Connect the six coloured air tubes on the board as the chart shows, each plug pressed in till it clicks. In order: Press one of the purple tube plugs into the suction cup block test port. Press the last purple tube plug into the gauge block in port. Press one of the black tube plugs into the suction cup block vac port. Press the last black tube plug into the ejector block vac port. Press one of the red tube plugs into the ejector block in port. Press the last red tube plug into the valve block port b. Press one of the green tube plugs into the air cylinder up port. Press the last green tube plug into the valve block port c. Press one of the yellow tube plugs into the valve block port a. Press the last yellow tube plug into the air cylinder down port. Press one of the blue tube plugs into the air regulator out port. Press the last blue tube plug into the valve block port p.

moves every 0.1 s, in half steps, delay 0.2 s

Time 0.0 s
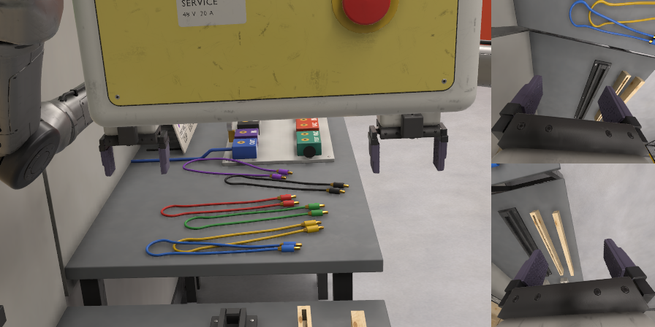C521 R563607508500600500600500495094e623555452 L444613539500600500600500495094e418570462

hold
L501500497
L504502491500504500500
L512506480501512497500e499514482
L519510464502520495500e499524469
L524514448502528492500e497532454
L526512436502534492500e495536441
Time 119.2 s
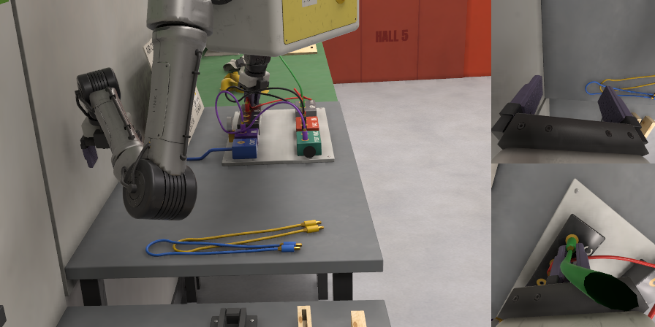C521 R497653792484596523575497566013e523569712 L423625586502597524599501486094e458610507

hold
hold
hold
hold
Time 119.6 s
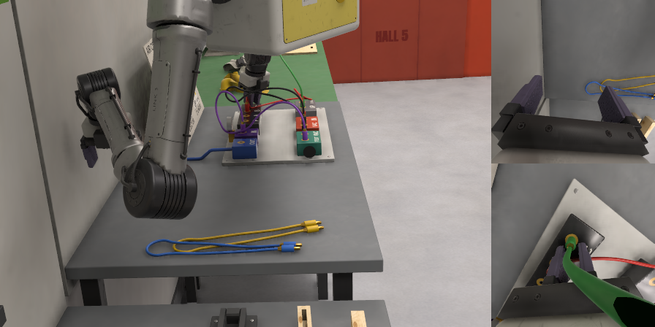C521 R497652792484596523575497566025e524569712 L423625586502597524599501486094e459610507

hold
R499508489499498498500e507504501
R498506488496496497500e518502504
R500504487e533500510
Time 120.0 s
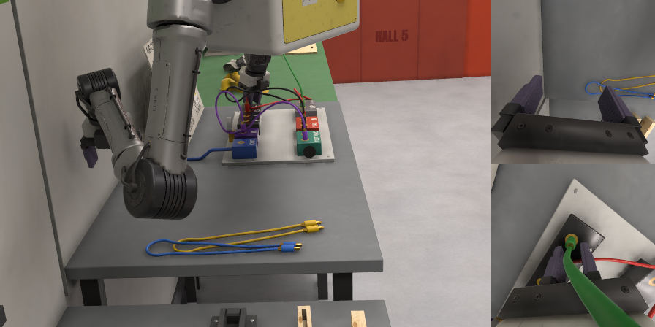C521 R497652792484596523575497566026e524569712 L423625586502597524599501486094e459610507

R499500489e542500511
R500494488e554494516
R500486488497500499516e559490516
R500470488e565478519
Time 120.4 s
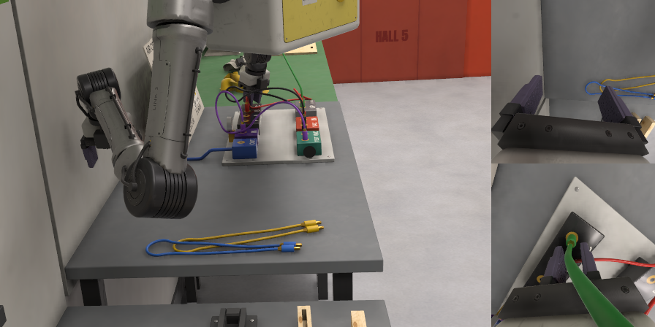C521 R497651791484596522574497567026e530568713 L423625586502597524599501486094e459609507

R499450489
R497420490
R495394491498498501500
R496382475496496497500
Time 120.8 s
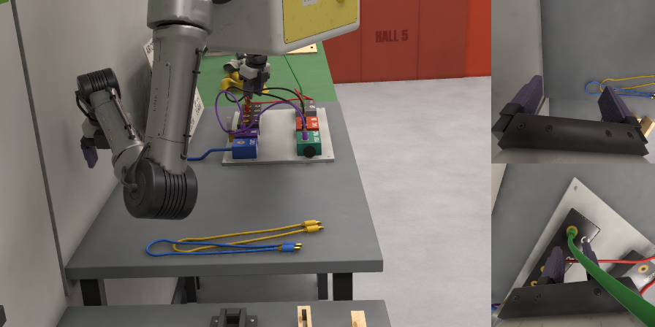C521 R499644790485597521574497567037e543564717 L424625585502597524599501486094e459610507

R504388452495494491500
R509412416492490486500
R509440383491486480500
R510468360489482476500e555462497
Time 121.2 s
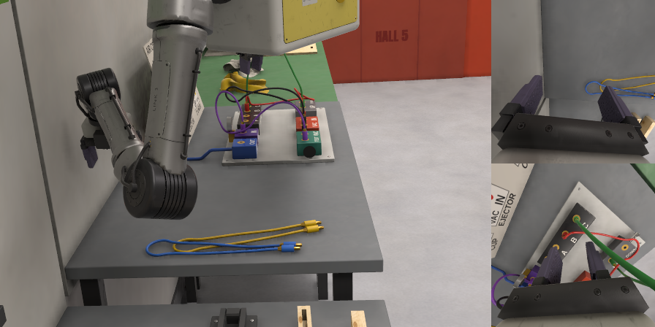C521 R498618781489598519571494570042e563548722 L423625586502597524599501486094e459610507

R511484348488482474500
R513492345488482474500
R514498342487482473500
R514502342487482473500
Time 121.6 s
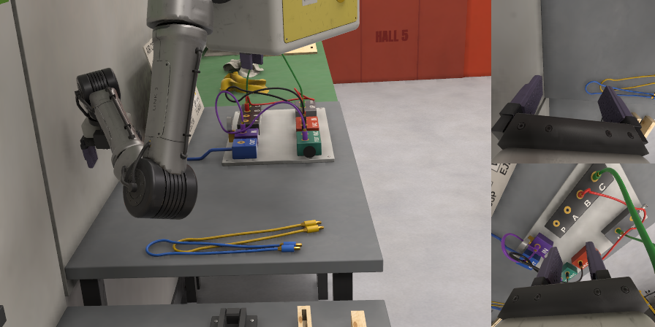C521 R501613751504599512560488579042e573543721 L423625586502597524599501486094e459609507

R512504343487482473500
R512506343487482473500
R513508345488482474500
R514510342488482474500e454534503
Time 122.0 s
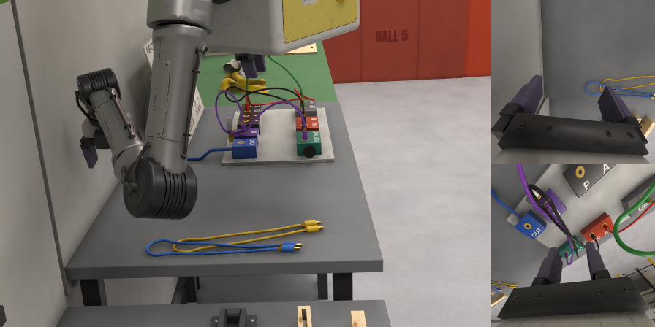C521 R503613724519598507549484586042e573544721 L423625585502597524599501486094e459609507

R513510345489482472500e437542502
R513510345489482472500e423554496
R513512345487484473500e413566486
R513516345487482473500e396560484
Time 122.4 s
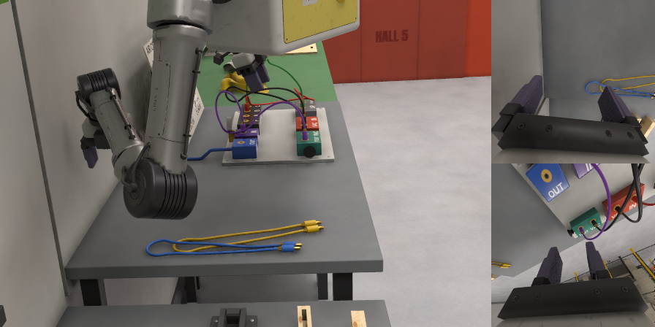C521 R506615688538592504532482593042e560554721 L423625586502597524599501486094e459610507

R513518345488482474500e368540483
R512518347490482474500e343526476
R513518349490482474500e339536456
R513520349489482472500e343546433
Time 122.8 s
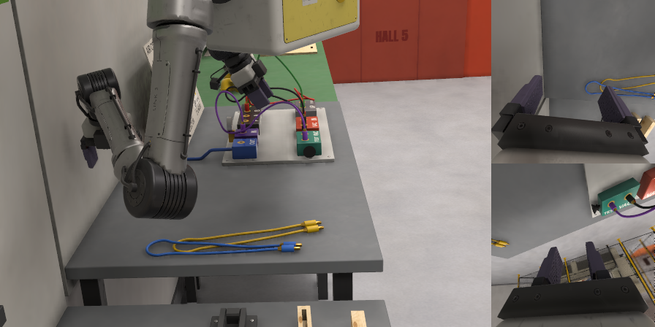C521 R508618661552586503519484597042e543562718 L423625585502597524599501486094e459610507

R513524349489484472500e362562409
R512528350490484474500e388578390
R513534349488484474500e413588374
R514538354488482474500e433586365
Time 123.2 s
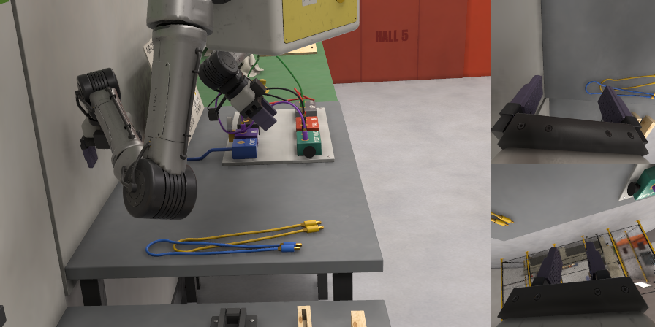C521 R511623627568573506502489599042e506575700 L423625586502597524599501486094e459610507

R513544356488482474500e432564359
R510556364489484476500e441550359
R510572376491486480500e467548363
R509584399494490485500
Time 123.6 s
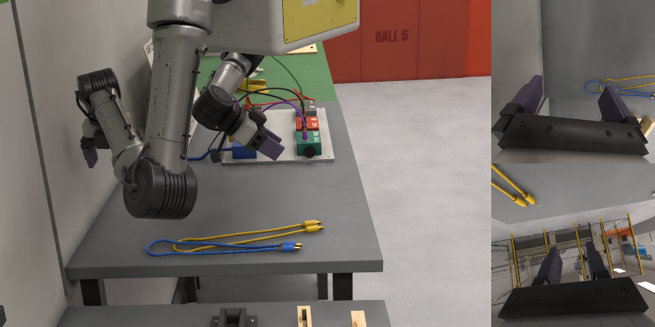C521 R513632598579560511488497599042e492589671 L423625585502597524599501486094e459610507

R507592425495494491500
R504582457e524536435
R501564481e525528462
R502536495
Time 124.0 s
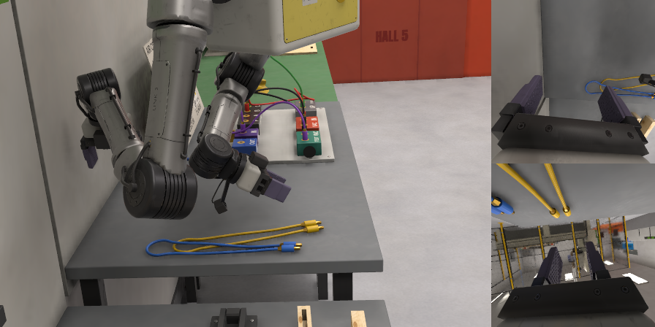C521 R514648582583553514483502598042e492597653 L423625585502597524599501486094e459610507

R500516500
hold
hold
hold
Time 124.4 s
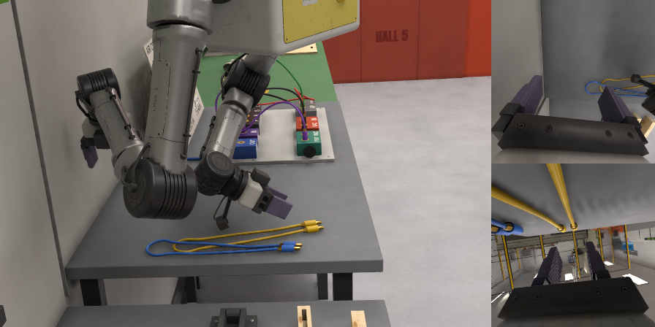C521 R514655580583554513483502599042e495600648 L423625585502597524599501486094e459610507

R511504503500500500478
R524508507
R544516515503500501500
R555522518
R552526515503500501500
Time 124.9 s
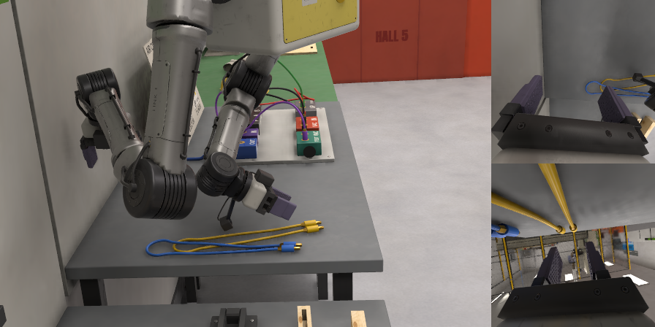C521 R519656582583554514483501599037e498602650 L423625585502597524599501486094e459610507

R540526510
R521526505
R506526503
R500520500
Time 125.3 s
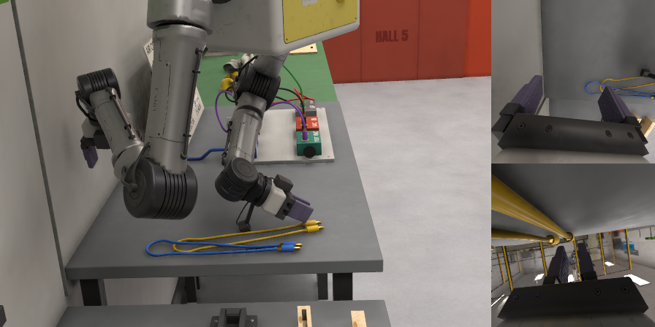C521 R528662584583554514483500599020e503604652 L423625585502597524599501486094e459610507

R500514500
R500508500
hold
hold
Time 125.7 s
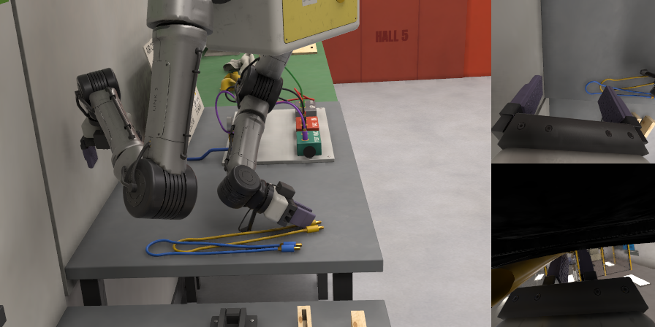C521 R528665584583554514483500599020e504605650 L423625585502597524599501486094e459610507

R500500500501502502480
hold
R498500501500500500500
hold
hold
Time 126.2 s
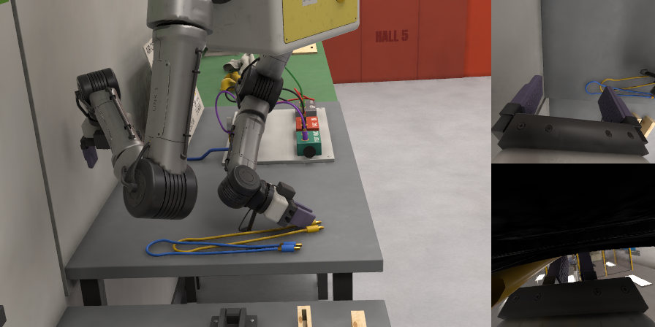C521 R528665584583555514484500599017e504605651 L423625585502597524599501486094e459610507

hold
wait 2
R499484503
R499464507501500502500
R497436520500500504500
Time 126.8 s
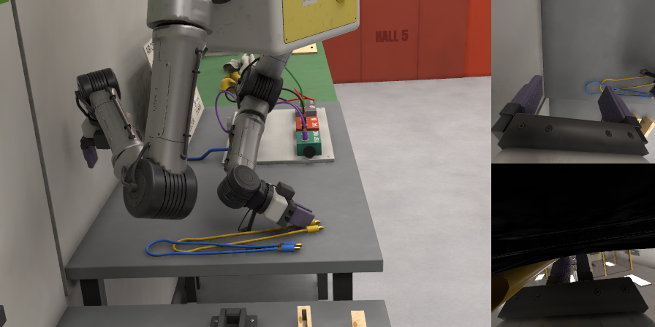C521 R528665584583555514484500599013e504605650 L423625585502597524599501486094e459610507

R495414532499502510500e477468563
R491400550498502517500
R489398568498502522500
R486406583498504526500
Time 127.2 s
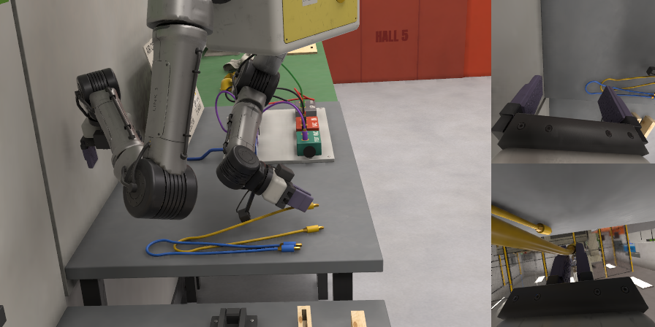C521 R527653588580558513484499599013e501601659 L424625585502597524599501486094e459610507

R484414595500504530500
R479428607500504530500
R475440614498504530500
R469454619499504532500
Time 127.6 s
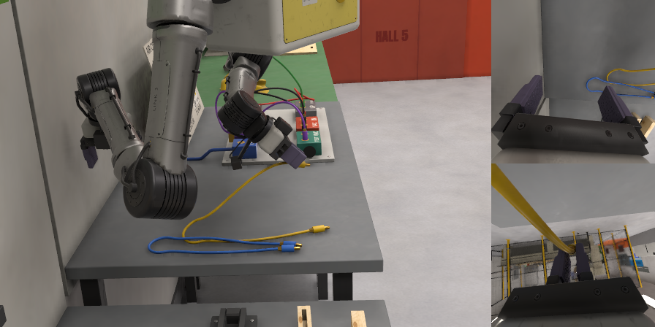C521 R524632607566574511487497599013e499585686 L423625585502597524599501486094e459610507

R463464620499502532500
R456474624498502530500
R455482627498502530500
R458484628500504530500
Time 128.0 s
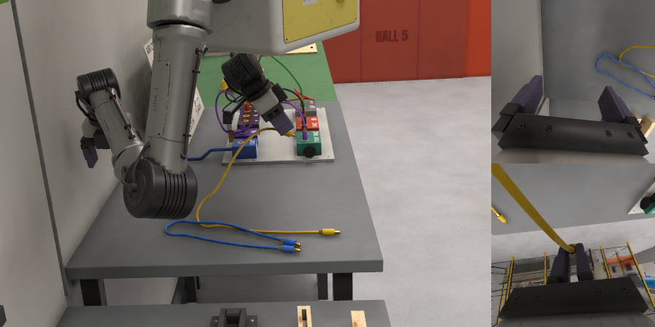C521 R518623628550586508490496599013e507570704 L423625586502597524599501486094e459610507

R464482627500504530500e616404567
R473476626499504528500
R481470629498502530500
R492462627498504530500
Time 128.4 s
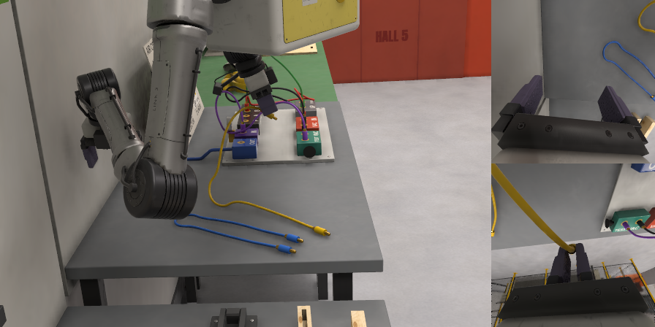C521 R509619657529595506493495600013e535545723 L423625585502597524599501486094e459610507

R497456625499504532500
R499456624500504534500
R497460625499504535500
R491470626499504535500
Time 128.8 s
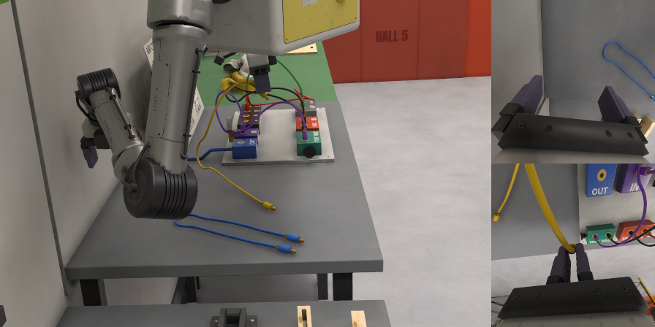C521 R507611684507600505497496600013e569531724 L423625586502597524599501486094e459610507

R484478629499504535500
R480486630500504534500
R476490632499504532500
R476496632499502532500
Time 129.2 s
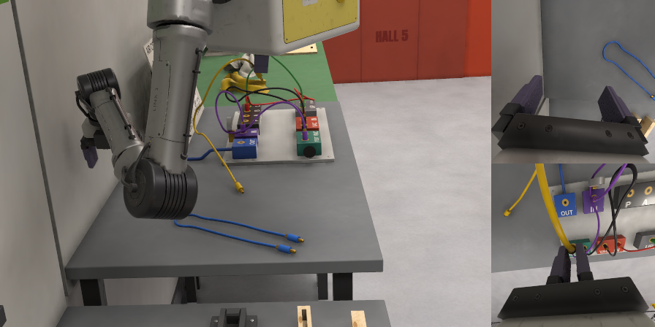C521 R505605707486599503500497600013e586528718 L424625585502597524599501486094e459610507

R475500634499502532500
R477506633499504532500
R475514630498504530500e465500519
R477530620498504526500e447506524
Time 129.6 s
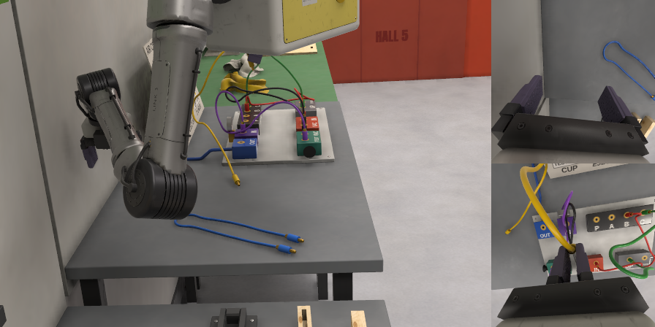C521 R501604734464593503503498600013e590527716 L423625585502597524599501486094e459610507

R478544610499504519500e436522526
R485574581499502510500 Le502496499
R489600551500500504500
R492622523501500502500
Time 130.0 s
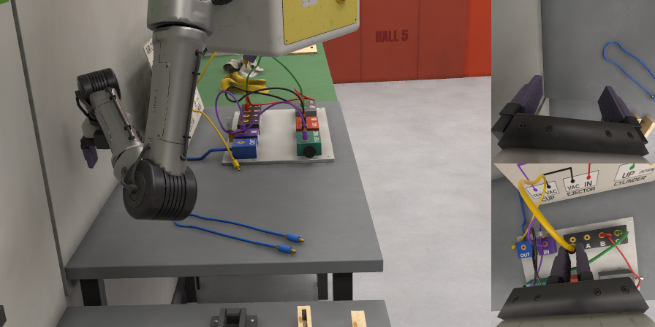C521 R497609760448585503506500600013e581529720 L423625586502597524599501486094e458610507

R496630505
R497618495
R499598494
R499566494
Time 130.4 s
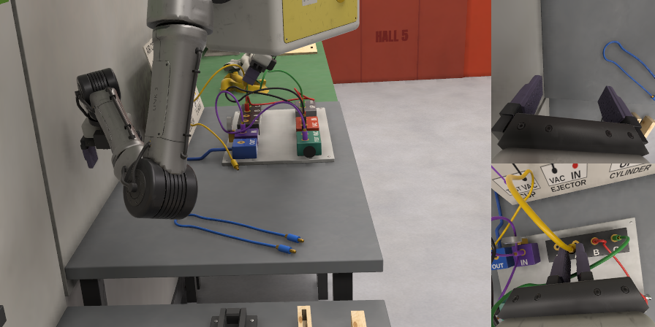C521 R495631767445584504506499600013e568542722 L423625585502597524599501486094e459610507

R498538496
R498516496
hold
hold
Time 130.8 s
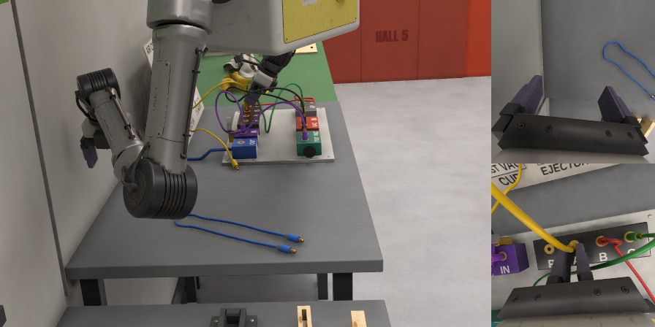C521 R495645767446584504506500600013e563553721 L423625585502597524599501486094e459610507

hold
hold
hold
hold
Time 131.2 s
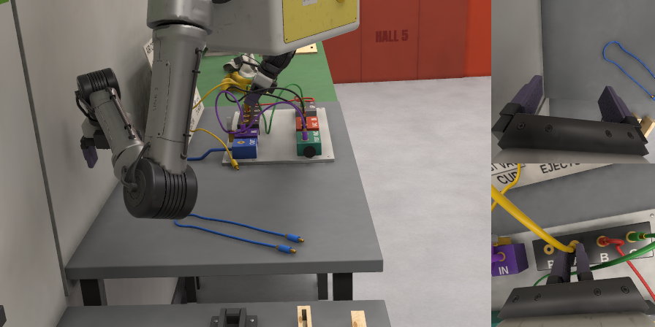C521 R495646767446584503506500600013e562553720 L423625586502597524599501486094e459610507

R500502500
R498508501499500503500
R498514501500500504500
R497518499
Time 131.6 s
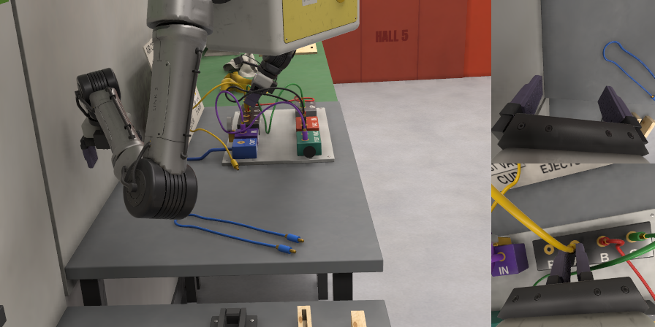C521 R495646767446584503506500600013e562554720 L423625586502597524599501486094e459610507

R499518498500502504500
R500516500
R502514499501500502500
hold
